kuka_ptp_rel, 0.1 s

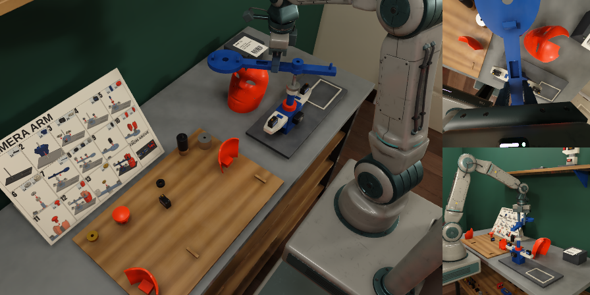R joints 17 10 -3 108 1 62 -51, 466 -148 262, 0 0 -100, 51 -86 0, 26. Torso joints 501. Base. Camera 50 613 946, 39 -49 -78, -78 -63 0

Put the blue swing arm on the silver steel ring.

PTP_REL {A1 -0.03, A2 0.07, A3 0.01, A4 0.34, A5 0.00, A6 -0.42, A7 0.04}
GRIP(0.0)
